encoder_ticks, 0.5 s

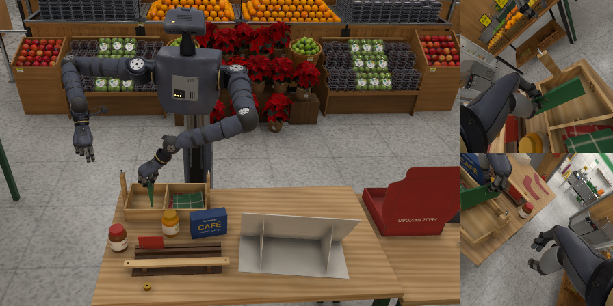R joints 57 92 -70 125 76 -42 13, 433 -349 245, 0 0 -100, 91 42 0, 22, tips 15 28 124, 23 65 126, 6 66 125, -10 40 66, -22 39 60. L joints 85 18 -107 94 76 -36 13, 490 -78 175, 0 0 -100, -34 94 0, 0, tips 15 -38 123, 24 -51 125, 7 -52 124, -10 -43 56, -22 -42 51. Torso joints 850. Base. Camera 1760 414 1231, -82 -10 -56, -14 99 2
2693,3097,1257,3466,2910,1566,2193,22,15,28,124,23,65,126,6,66,125,-10,40,66,-22,39,60,3016,2253,835,3122,2908,1637,2196,0,15,-38,123,24,-51,125,7,-52,124,-10,-43,56,-22,-42,51,850,0,0,2048

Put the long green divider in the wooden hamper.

2694,3097,1258,3467,2910,1564,2194,22,15,28,124,23,66,125,6,66,125,-10,40,66,-21,39,60,2986,2189,837,3073,2992,1649,2032,0,21,-78,100,17,-30,114,4,-34,113,-10,-42,56,-22,-42,51,849,0,0,2048
